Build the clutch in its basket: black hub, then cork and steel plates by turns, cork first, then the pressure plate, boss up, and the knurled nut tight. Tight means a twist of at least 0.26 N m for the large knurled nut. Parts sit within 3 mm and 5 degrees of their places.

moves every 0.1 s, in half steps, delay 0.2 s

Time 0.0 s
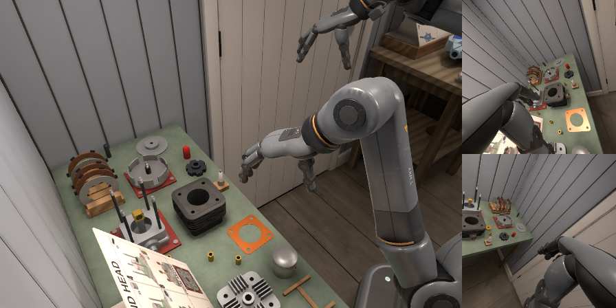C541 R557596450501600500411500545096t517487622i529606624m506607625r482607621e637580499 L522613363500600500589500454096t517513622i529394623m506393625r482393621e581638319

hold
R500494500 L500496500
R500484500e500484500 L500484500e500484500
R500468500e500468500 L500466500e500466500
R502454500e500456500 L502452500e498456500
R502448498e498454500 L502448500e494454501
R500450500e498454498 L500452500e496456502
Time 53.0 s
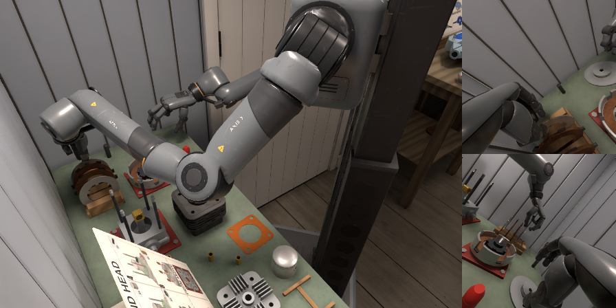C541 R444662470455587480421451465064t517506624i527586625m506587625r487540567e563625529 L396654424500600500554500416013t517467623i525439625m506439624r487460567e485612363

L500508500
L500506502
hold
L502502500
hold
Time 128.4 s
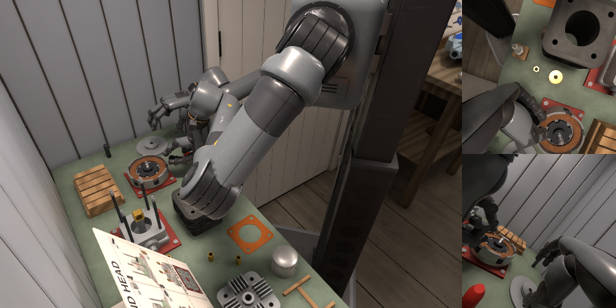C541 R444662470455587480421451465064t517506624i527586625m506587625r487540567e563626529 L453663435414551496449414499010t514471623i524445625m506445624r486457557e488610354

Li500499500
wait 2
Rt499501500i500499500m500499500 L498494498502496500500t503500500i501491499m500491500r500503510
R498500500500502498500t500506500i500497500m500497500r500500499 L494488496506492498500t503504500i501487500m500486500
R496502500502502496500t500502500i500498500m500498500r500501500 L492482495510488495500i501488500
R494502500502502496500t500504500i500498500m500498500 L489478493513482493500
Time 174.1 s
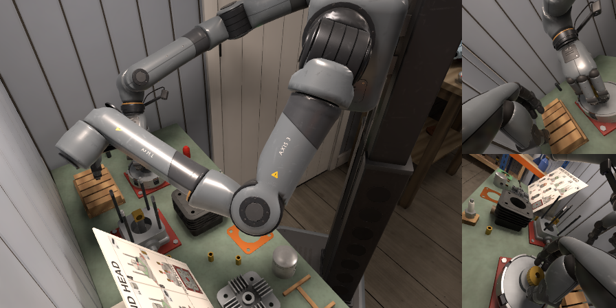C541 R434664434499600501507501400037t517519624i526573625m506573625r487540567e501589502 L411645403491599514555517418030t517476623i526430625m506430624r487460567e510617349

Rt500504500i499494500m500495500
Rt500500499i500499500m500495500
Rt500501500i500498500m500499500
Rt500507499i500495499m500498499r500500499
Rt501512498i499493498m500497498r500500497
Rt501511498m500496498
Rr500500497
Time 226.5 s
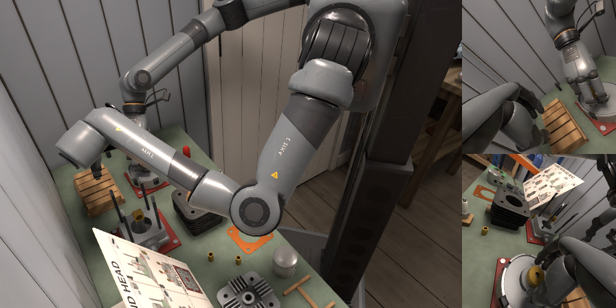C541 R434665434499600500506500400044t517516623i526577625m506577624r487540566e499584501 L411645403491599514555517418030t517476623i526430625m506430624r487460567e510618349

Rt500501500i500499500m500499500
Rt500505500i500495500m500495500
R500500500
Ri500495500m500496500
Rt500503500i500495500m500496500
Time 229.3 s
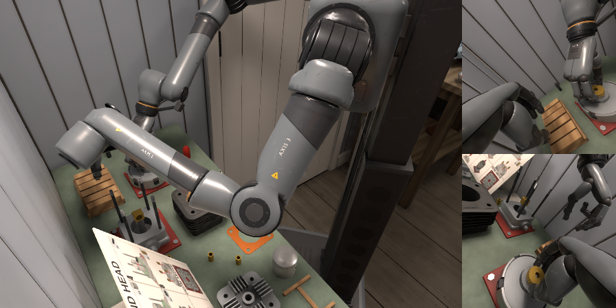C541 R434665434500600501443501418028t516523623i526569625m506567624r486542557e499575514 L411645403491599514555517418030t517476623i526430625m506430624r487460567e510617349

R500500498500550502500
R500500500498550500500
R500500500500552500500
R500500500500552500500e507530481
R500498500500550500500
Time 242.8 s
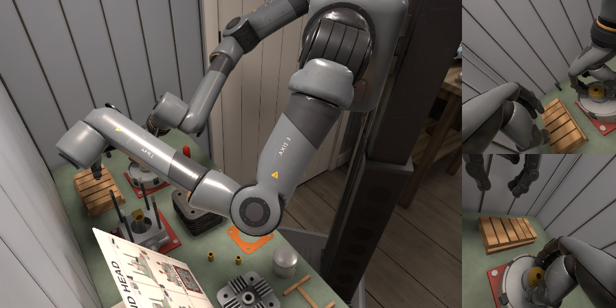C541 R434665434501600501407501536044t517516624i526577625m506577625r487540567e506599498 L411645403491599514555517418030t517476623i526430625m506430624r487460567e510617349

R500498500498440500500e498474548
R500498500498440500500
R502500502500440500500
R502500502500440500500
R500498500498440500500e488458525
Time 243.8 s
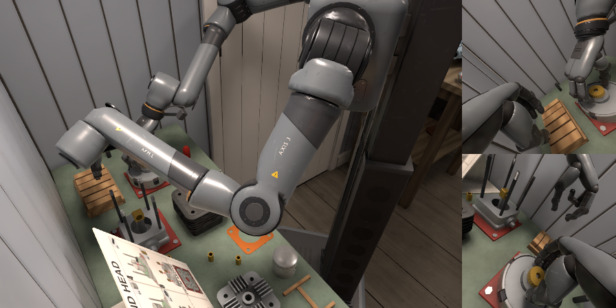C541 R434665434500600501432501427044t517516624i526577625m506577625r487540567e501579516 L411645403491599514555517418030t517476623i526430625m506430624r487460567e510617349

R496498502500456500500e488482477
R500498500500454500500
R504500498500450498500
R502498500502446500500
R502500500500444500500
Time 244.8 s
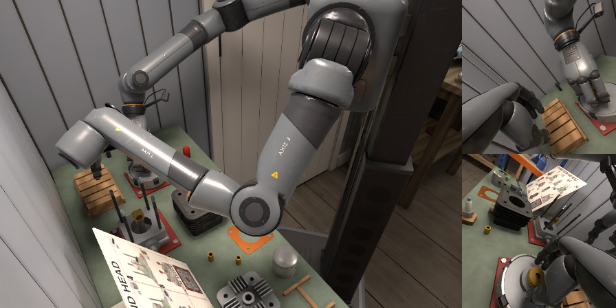C541 R434665433499600500507500400044t517516624i526577625m506577625r487540567e499584501 L411645403491599514555517418030t517476623i526430625m506430624r487460567e510617349

R500500500502500500500
R500500500
Rt500503500i500498500m500497500
Rt500506500i500495500m500495500
Rm500495500
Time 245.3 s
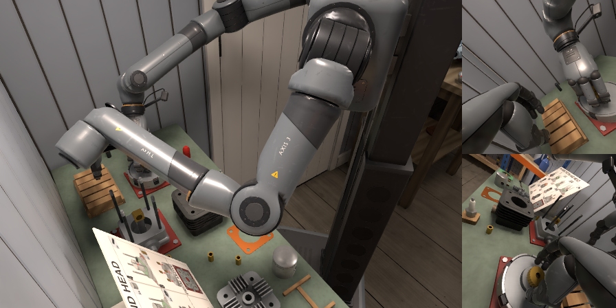C541 R434665434499600501508501400044t517516624i526577625m506577625r487540567e499584501 L411645403491599514555517418030t517476623i526430625m506430624r487460567e510617349

Rt500505500i500495500m500495500
Rt500505500i500495500m500495500
Rt500505500i500495500m500495500
Rt500500499i500499500m500495500
Rt500504499i500499499m500498499
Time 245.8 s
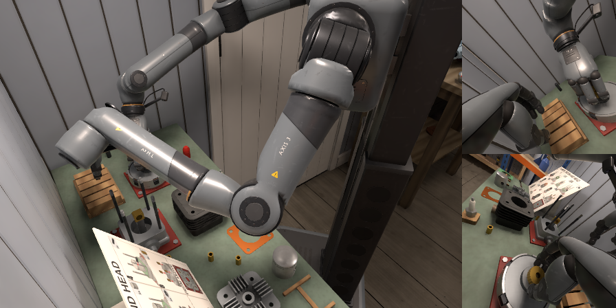C541 R434665434499600501508501400030t517523624i526570625m506569625r487540567e499584501 L411645403491599514555517418030t517476623i526430625m506430624r487460567e510617349

Rt501509498i500496499m500497498r500500498
Rt501514498i500494499m500496498r500500497
Rt501510498i500496499
Ri500495499r500500497
Rr500500497
Rt501510498
Rr500500497
Rt501511498
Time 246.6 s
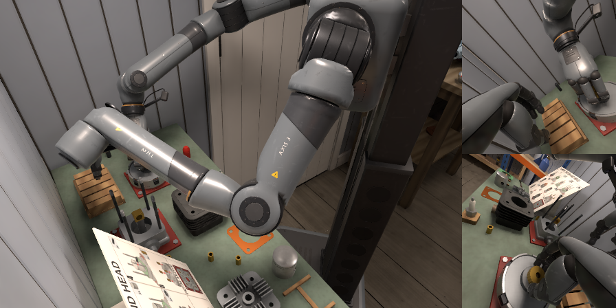C541 R434665434499600501508501400028t517524623i526570624m506568625r487540561e499584501 L411645403491599514555517418030t517476623i526430625m506430624r487460567e510617349

R500498500500510500500m500495498r500501497
R500498500500520500500
R498500500500534500500r500501498e501482534
R498500500500546500500t502512497i500494499r500501499
R498498500500550500500r500501499
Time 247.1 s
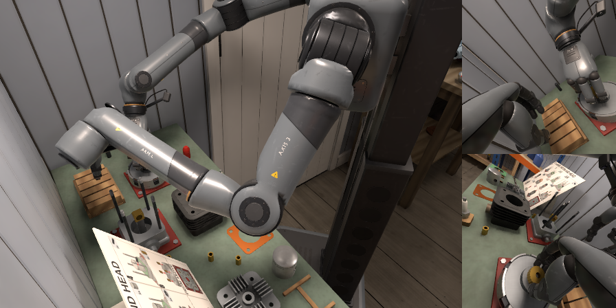C541 R434665434499600501497501400028t516524624i526570624m506568624r487541558e499583504 L411645403491599514555517418030t517476623i526430625m506430624r487460567e510617349

R498500500500550502500t501513497r500501499
R498500500500548502500m500495498r500501499
R498500500498546500500e497468512
R500500500498548498500
R500500500498550500500
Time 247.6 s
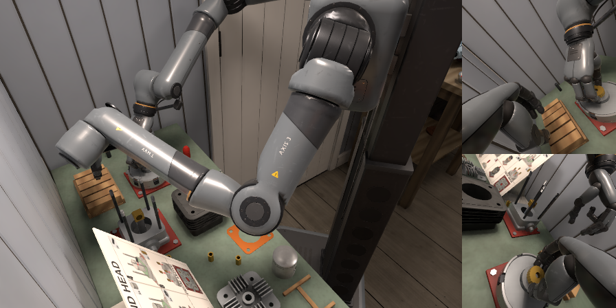C541 R434665434499600502454501411028t517524623i526570625m506567624r486543556e498573511 L411645403491599514555517418030t517476623i526430625m506430624r487460567e510617349

R500500498498550500500
R500498498500552500500
R498498498500552502500
R498498498500550502500
R498498500500550500500
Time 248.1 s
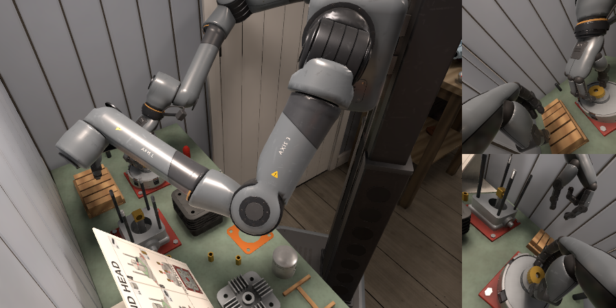C541 R434665434500600501416501445028t516524623i526569625m506568624r486543556e503585516 L411645404491599514555517418030t517476623i526430625m506430624r487460567e510618349

R498498500500552500500
R498498500500552502500
R498498500500550502500e502522472
R498498500500550500500
R498498498502550500500
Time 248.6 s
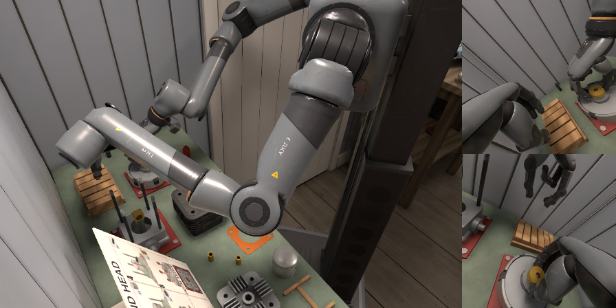C541 R434665434500600500401500490028t516524623i526569625m506568624r486543556e506594512 L411645403491599514555517418030t517476623i526430625m506430624r487460567e510618349

R498498498502550500500e495506458
R500498500500550500500t503514497m500495499
R498498500500550500500
R498498500502550500500e498508448
R498498500502544500500
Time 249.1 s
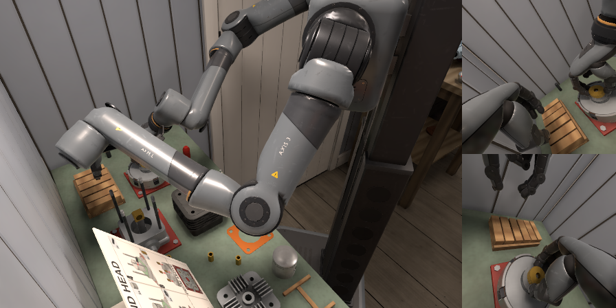C541 R434665434500600500407500536028t516523623i526569625m506567624r486543556e506598501 L411645403491599514555517418030t517476623i526430625m506430624r487460567e510617349

R498498500502532500500
R500498500500518500500
hold
R498498500500502498500
hold
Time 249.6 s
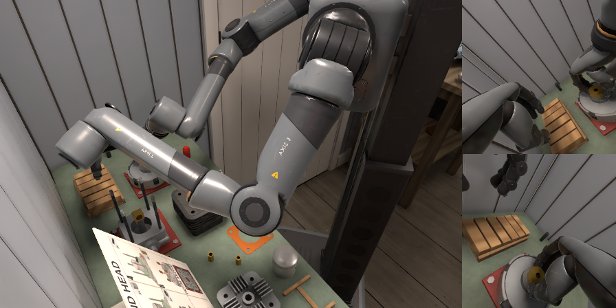C541 R434665434500600500419500558028t516524623i526569625m506567624r486543556e506599494 L411645403491599514555517418030t517476623i526430625m506430624r487460567e510617349

hold
Rt503513498
Rt501506499i500498499m500498499
Rt500499500i500501500m500501500
hold
Rt500499500i500502500m500502500
Rt500499500i500503500m500502500
Rt500497500i500504500m500504500
Rt501494500i501506500m500507500r500498504
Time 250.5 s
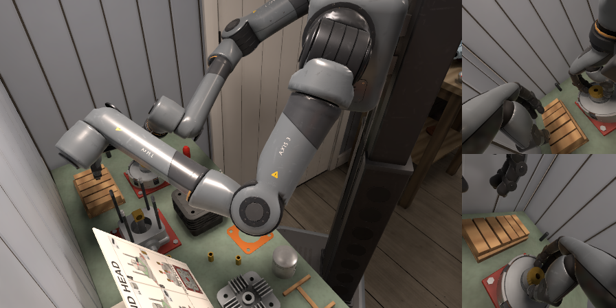C541 R434665434501600500419501558032t516521624i526571624m506569625r486543556e506599493 L411645403491599514555517418030t517476623i526430625m506430624r487460567e510617349

Rt501495500r500499505
Rt501498500m500504500r500499505
Rr500499506
Rr500499505
Rr500499504
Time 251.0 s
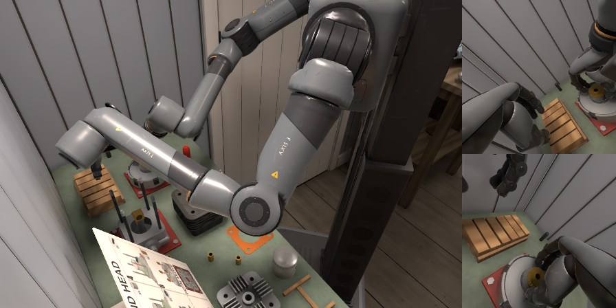C541 R434665434501600500419501558044t517516624i526577625m506576625r487541561e506599493 L411645403491599514555517418030t517476623i526430625m506430624r487460567e510617349

Rr500500502
hold
hold
R500500500500490500500
R500500500500478500500
R500500500500462500500
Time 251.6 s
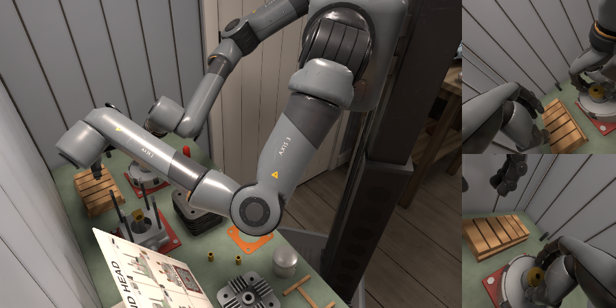C541 R434665434501600500418501558044t517516624i526577625m506577625r487540566e506599494 L411645403491599514555517418030t517476623i526430625m506430624r487460567e510617349

R502500500500450500500e496484550
R502500500500442500500
R500500502500440500500
R500500502498440500500e498476550
R500498500498440500500
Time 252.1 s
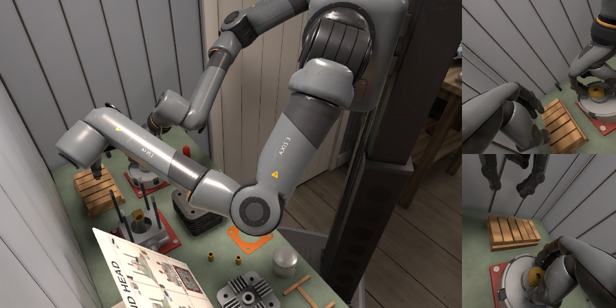C541 R434665434501600501402501519044t517516624i526577625m506577625r487540566e505595506 L411645403491599514555517418030t517476623i526430625m506430624r487460567e510617349

R500500500498440500500
R500500500500440500500
R500498500500438500500e490462525
R500498500498440500500
R500500500498440498500
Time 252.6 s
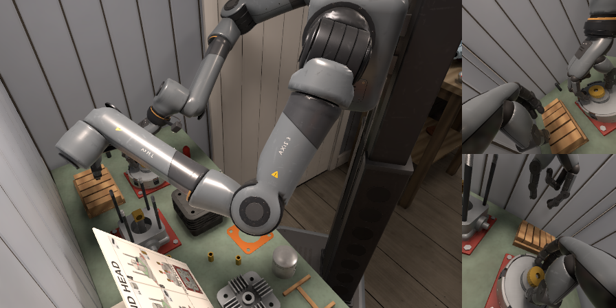C541 R434665434500600501407500463044t517516624i526577625m506577625r487540566e504587515 L411645404491599514555517418030t517476623i526430625m506430624r487460567e510617349

R500502502500440498500
R500500500500446500500
R498498500500454500500e473436466
R498498502500458500500e482458469
R498496500500458500500
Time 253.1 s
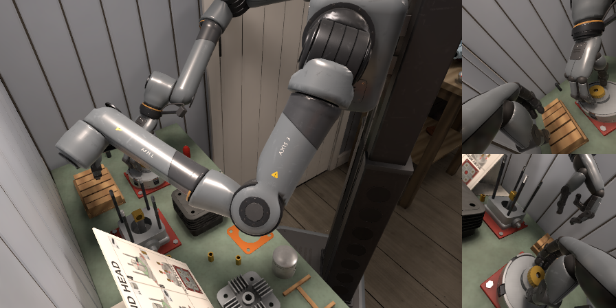C541 R434666434499600501439500421044t517516624i526577625m506577625r487540566e498572512 L411645404491599514555517418030t517476623i526430625m506430624r487460567e510617349

R502498498500456498500e508544495
R502500500500454498500
R502502502502448500500
R500498500502444500500
R502500498500452500500
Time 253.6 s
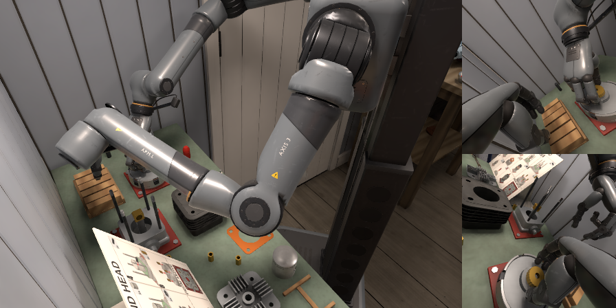C541 R433665434499600500471500404044t517516624i526577625m506577625r487540566e499577510 L411645403491599514555517418030t517476623i526430625m506430624r487460567e510618349

R502500498500466500500
R500500500500482500500
R500500502
hold
hold
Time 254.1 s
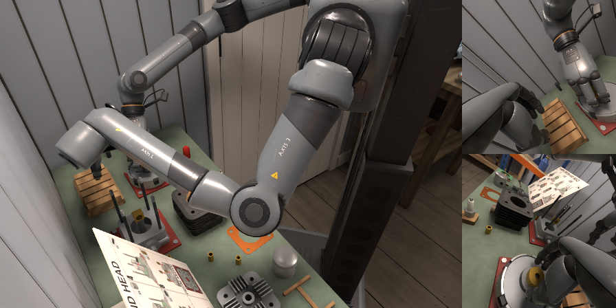C541 R434665433499600500508500400044t517516624i526577625m506577625r487540566e499584500 L411645403491599514555517418030t517476623i526430625m506430624r487460567e510618349

Rt500504500i500497500m500497500
Rt500505500i500495500m500495500
Rt500505500m500495500
Rt500505500i500495500m500495500
Rt500504500i500496500m500495500
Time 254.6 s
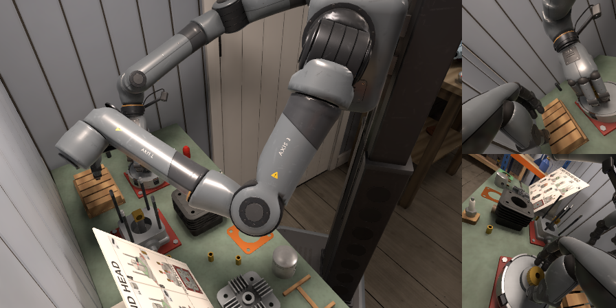C541 R434665434499600500508500400037t517520624i526574624m506573625r487540566e499584501 L411645403491599514555517418030t517476623i526430625m506430624r487460567e510618349

Rt500499500i500496500m500495500
Rt500499500i500495500m500495500
Rt500503500i500499500m500499500
Rt500510499i500499500m500498499r500500499
Rt501515497i500497499m500497498r500500497
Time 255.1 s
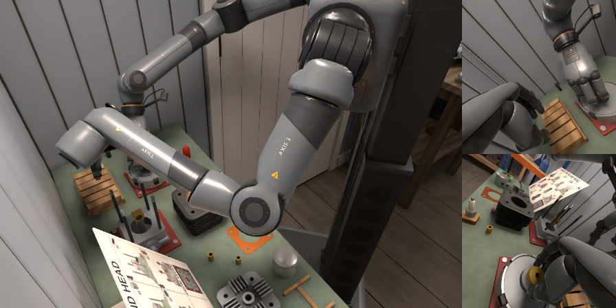C541 R434665433499600500508500400030t517521624i525569625m506567625r487540566e499584501 L411645403491599514555517418030t517476623i526430625m506430624r487460567e510618349

Rt501515497i500495499m500495498
Rt501515496i499492498m500492497r500500497
Rm500492498r500500497
hold
Rm500493498r500500497
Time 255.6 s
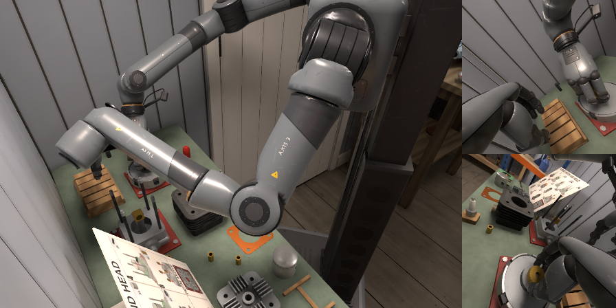C541 R434665434499600500508500400028t517524624i526569625m506567624r487540562e499584501 L411645403491599514555517418030t517476623i526430625m506430624r487460567e510618349

hold
Rr500501497
R500498500500506500500
R500498500500518500500
R500498500500530500500r500501498
R498498500500542500500e499474538
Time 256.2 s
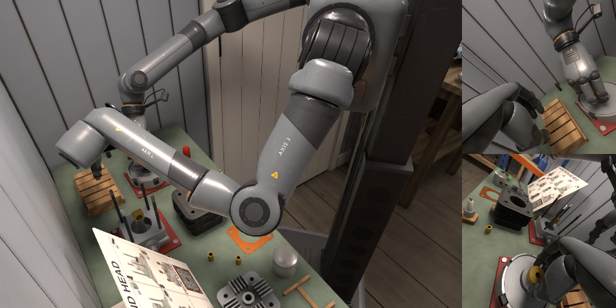C541 R434665434499600500504500400028t516524624i526569624m506567625r487541558e499584501 L411645403491599514555517418030t517476623i526430625m506430624r487460567e510618349

R498500500500548500500
R500500500500550500500
R500498500500550500500
R498500502500548500500e495464512
R500500500500548500500e506500520
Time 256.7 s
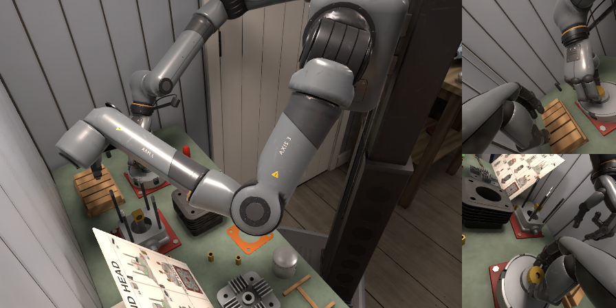C541 R434665434500600501460501408028t516523624i525569624m506567625r487542556e498574511 L411645403491599514555517418030t517476623i526430625m506430624r487460567e510617349

R502500500500548500500
R502500500498550500500
R500500500498552500500
R500500500500552500500t504515497r500501500
R500498498500552502500
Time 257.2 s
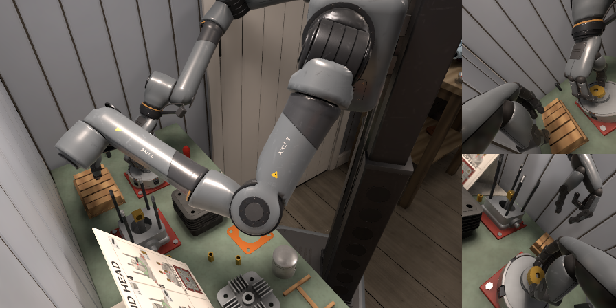C541 R434665434500600501424501435027t516524623i525569624m506567625r487542556e502582517 L411645404491599514555517418030t517476623i526430625m506430624r487460567e510617349

R500498498500552502500
R500498498500550500500e509530481
R500500498500550500500
R500498498500550500500
R500498498500552500500
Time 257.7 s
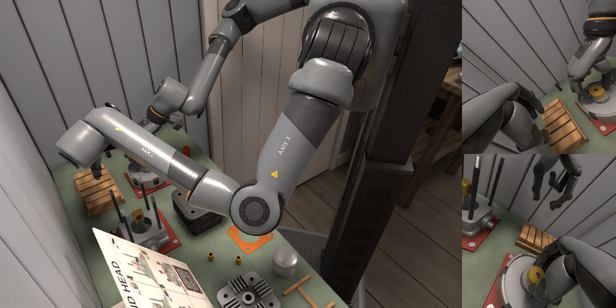C541 R434665435500600500403500477028t517523624i525568624m506567625r486543556e506592514 L411645404491599514555517418030t517476623i526430625m506430624r487460567e510617350

R500500498500552500500e499518462
R500498498500550500500e493506460
R500498498502550500500
R500498498502550498500e494506452
R500498498500550498500
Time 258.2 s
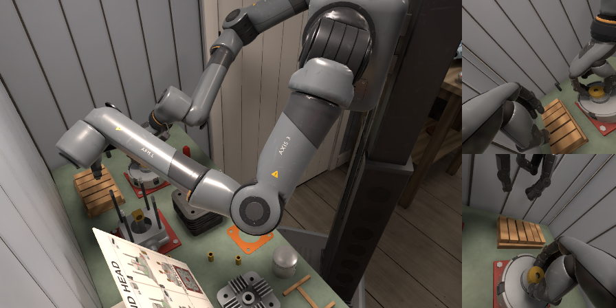C541 R434665435500600500403500524028t517523624i525568624m506567625r486543556e506597504 L411645404491599514555517418030t517476623i526430625m506430624r487460567e510617350

R500498498500546500500
R500498498502538500500
R500498498502524500500
hold
hold
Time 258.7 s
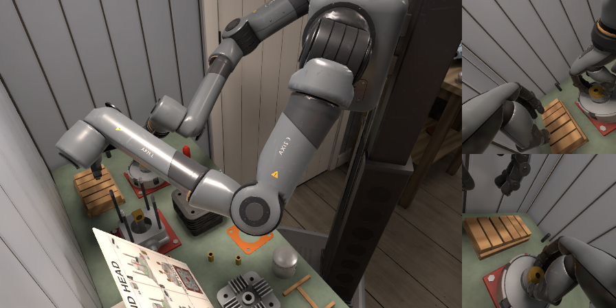C541 R434665434500600500418500557028t517523624i525568624m506567625r486543556e506599494 L411645403491599514555517418030t517476623i526430625m506430624r487460567e510617349

R500498498500502498500t502512498i500495499m500495498
Rt501505499i500498499m500498499
Rt500499500i500501500m500501500
Rt500499500i500501500m500501500
Rt500498500i500502500m500502500
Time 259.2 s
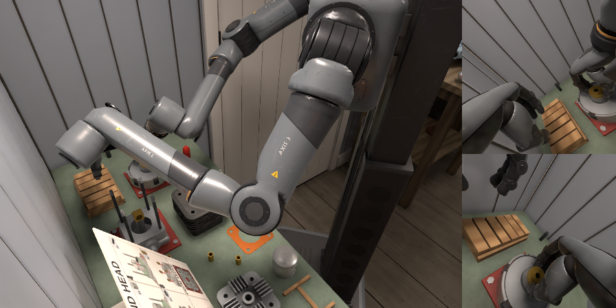C541 R434665434500600500419500559029t516523624i526569624m506567625r486543556e506599493 L411645404491599514555517418030t517476623i526430625m506430624r487460567e510617349

Rt501498500i500502500m500502500
Rt501495500i500505500m500506500r500500501
Ri501506500m500509499r500499505
Rm500507500r500497506
Rm500503500r500498507
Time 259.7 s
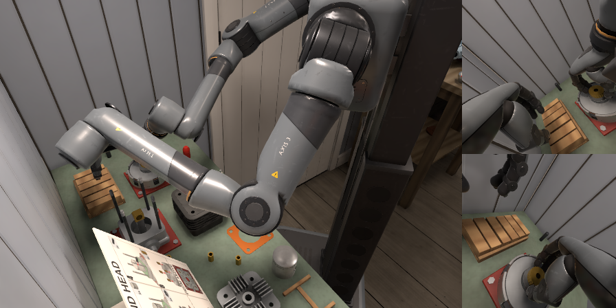C541 R434665434501600500419500558038t517518624i526573624m506573625r486543557e506599493 L411645403491599514555517418030t517476623i526430625m506430624r487460567e510617349

Rr500499505
Rr500500504
hold
hold
R500500500500486500500
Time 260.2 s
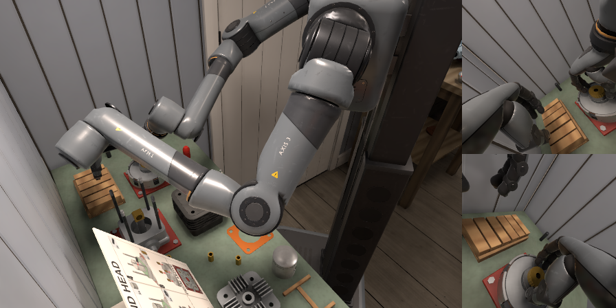C541 R434665434501600500419501558044t517516624i526577624m506577625r487541566e506599493 L411645403491599514555517418030t517476623i526430625m506430624r487460567e510617349

R500500500500472500500
R500500502500458500500e496488546
R500500502500446500500
R500500502500440500500
R500500500498440500500e498478554
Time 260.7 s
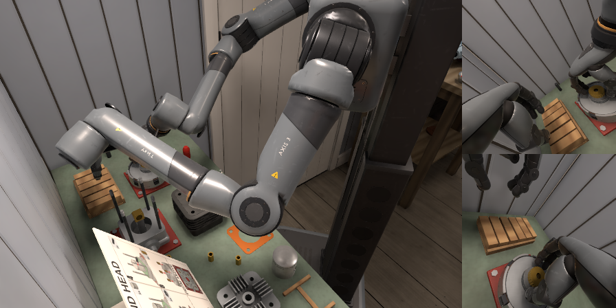C541 R434665434501600501407500537044t517516624i526577624m506577625r487541566e505598498 L411645403491599514555517418030t517476623i526430625m506430624r487460567e510617349

R500500500498440500500
R500498502500440500500
R500498502500440500500
R500500500498440498500e494464531
R500500500498440498500
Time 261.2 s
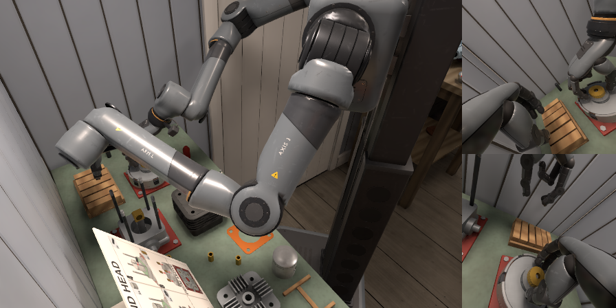C541 R434665434500600502402500481044t517516624i526577624m506577625r487541566e505592512 L411645403491599514555517418030t517476623i526430625m506430624r487460567e510618349

R498498502498440500500
R500500500500440500500
R500500500500440500500e471428484
R500498500500448498500e470426472
R496496502500456498500e478446470
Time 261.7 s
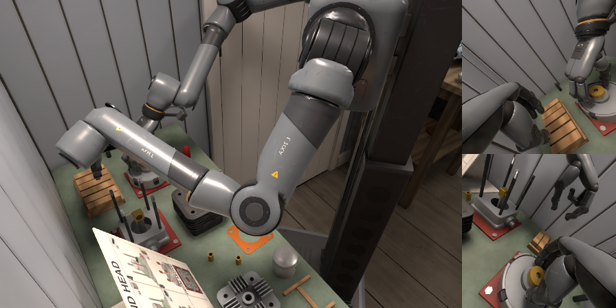C541 R434666434500600501427501431044t517516624i526577624m506577625r487541566e502582516 L411645404491599514555517418030t517476623i526430625m506430624r487460567e510617349

R498498500500458500500
R498498498500456500500e501520488
R502498500500454500500
R502500502500448500500
R500500502500442500500
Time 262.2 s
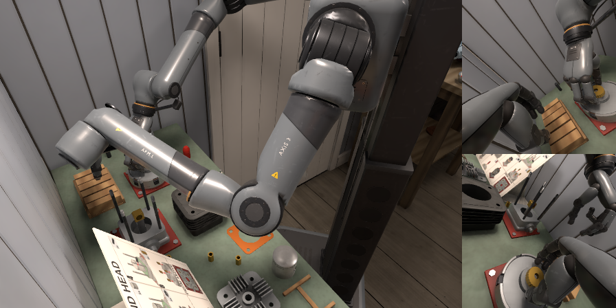C541 R433665434499600501462500407044t517516624i526577624m506577625r487541566e498573510 L411645403491599514555517418030t517476623i526430625m506430624r487460567e510617349

R502502500500448498500
R502500498500460500500
R500500500502474500500
R500500502
hold
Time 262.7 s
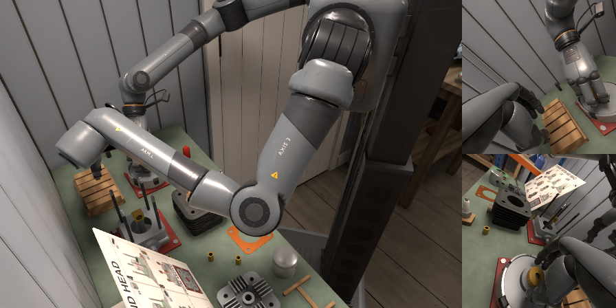C541 R434666434499600500507500400044t517516624i526577624m506577625r487541566e499584501 L411645403491599514555517418030t517476623i526430625m506430624r487460567e510617349

hold
Rt500501500m500499500
Rt500506500i500495500m500495500
Rm500495500
Rt500505500m500495500
Rt500505500i500496500m500495500
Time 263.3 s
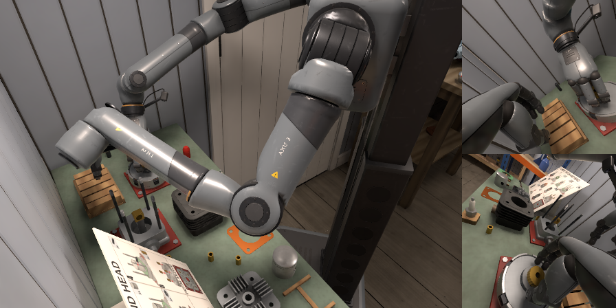C541 R434665434499600501508501400039t517519624i526574624m506575625r487541566e499584501 L411645403491599514555517418030t517476623i526430625m506430624r487460567e510617349

Rt500505500i500496500m500495500
Rt500499500i500496500m500495500
Rt500502499i500499500m500499499
Rt500508498i500498499m500498498r500500499
Rt501514497i500497499m500496498r500500497
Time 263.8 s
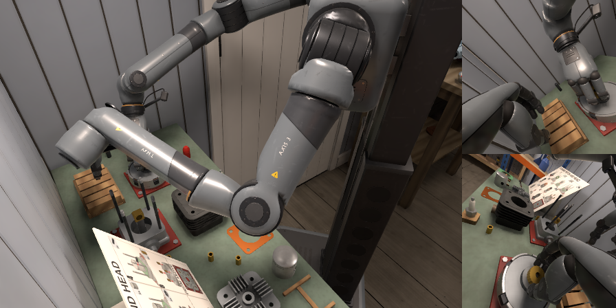C541 R434665434499600501508501400031t517522624i526570625m506569625r487541566e499584501 L411645403491599514555517418030t517476623i526430625m506430624r487460567e510617349

Rt501515497i500495499m500494499
Rm500494499r500500497
Ri500494499r500500497
Rm500494498
Rr500500497
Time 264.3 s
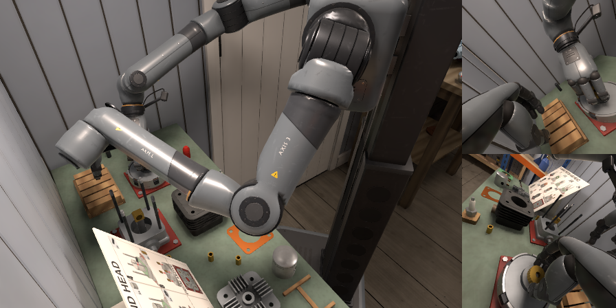C541 R434665434499600501507501400029t517524623i526570624m506569625r487541563e499584501 L411645404491599514555517418030t517476623i526430625m506430624r487460567e510618349

hold
R500500498500506500500r500501497
R502500498500516500500
R500498500500530500500
R500498500500542502500r500501498
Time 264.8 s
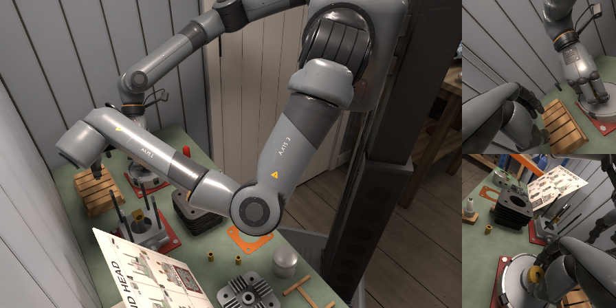C541 R434666434500600501504501400028t517524624i526570624m506568624r487541559e499584501 L411645404491599514555517418030t517476623i526430625m506430624r487460567e510617349

R500498500500548502500e497466540
R500500500500550500500
R498500500500550500500
R498500500498548500500e495466512
R500500498498546500500e506500520
